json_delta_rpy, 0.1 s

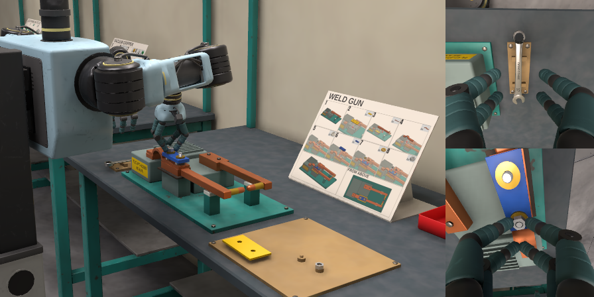R 441 150 129, 5 16 -99, -96 30 0, 13, tips 19 -15 130, 19 15 130, -19 6 127, -19 -7 127. L 449 425 130, 3 3 -100, 11 99 3, 49, tips 19 33 131, 19 -32 131, -19 -32 131, -19 33 131. Base. Camera -524 -1290 611, 60 75 -27, 78 -63 1

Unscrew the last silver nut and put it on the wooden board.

{"right": {"position": {"x": -3.8, "y": -1.0, "z": 0.0}, "rotation": {"roll": 0.0, "pitch": -0.1, "yaw": 12.7}, "grip": 0.00}}
